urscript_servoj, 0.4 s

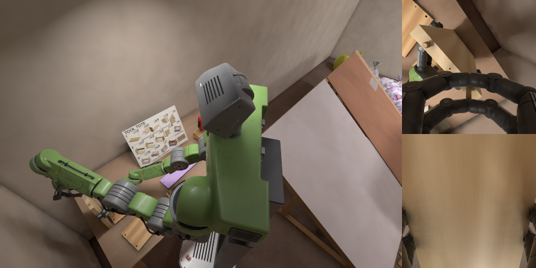R joints -16 10 37 17 132 -58 159, 631 142 184, 51 86 3, -86 51 0, 126, tips 18 -76 144, 18 76 144, -18 76 145, -18 -76 145. L joints -6 42 48 19 52 -138 -102, 661 132 310, 0 0 -100, 94 33 0, 0, tips 18 5 130, 18 -5 130, -18 -5 130, -18 5 130. Torso joints 808. Base. Camera 42 391 1158, 13 -66 -74, -97 -23 3
servoj([-0.2853, 0.1808, 0.6463, 0.3002, 2.3050, -1.0115, 2.7795]) # right
rq_move(0) # right
set_thumb([0.018, -0.076, 0.144]) # right
set_index([0.018, 0.076, 0.144]) # right
set_middle([-0.018, 0.076, 0.145]) # right
set_ring([-0.018, -0.076, 0.145]) # right
servoj([-0.1133, 0.7253, 0.8314, 0.3313, 0.9144, -2.4080, -1.7779]) # left
rq_move(255) # left
set_thumb([0.018, 0.005, 0.130]) # left
set_index([0.018, -0.005, 0.130]) # left
set_middle([-0.018, -0.005, 0.130]) # left
set_ring([-0.018, 0.005, 0.130]) # left
set_torso([0.808])
set_base([0.000, 0.000, 0.0000])

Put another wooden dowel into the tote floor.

servoj([-0.2846, 0.1865, 0.6379, 0.2977, 2.3081, -1.0144, 2.7776]) # right
rq_move(10) # right
set_thumb([0.018, -0.054, 0.150]) # right
set_index([0.018, 0.047, 0.151]) # right
set_middle([-0.018, 0.032, 0.152]) # right
set_ring([-0.018, -0.038, 0.153]) # right
servoj([-0.1133, 0.7234, 0.8152, 0.3411, 0.9041, -2.3934, -1.7888]) # left
set_thumb([0.018, -0.015, 0.112]) # left
set_index([0.018, 0.025, 0.101]) # left
set_middle([-0.018, 0.025, 0.101]) # left
set_ring([-0.018, -0.025, 0.101]) # left
